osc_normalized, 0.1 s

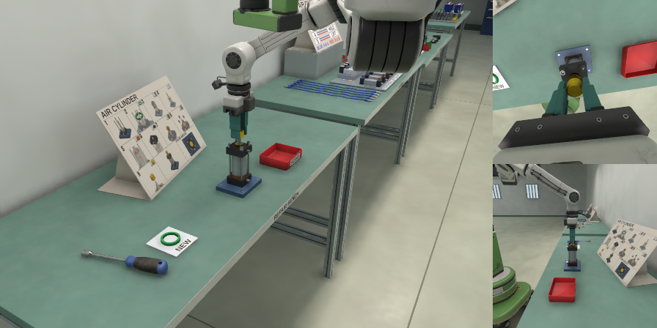R 835 -129 188, 0 0 -100, 28 -96 0, 29. Base. Camera -52 676 684, 65 -61 -45, -68 -73 1

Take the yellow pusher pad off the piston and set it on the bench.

[-0.004, -0.002, 0.045, 0.000, 0.000, 0.000, 1.00, 0.000, 0.000, 0.000]
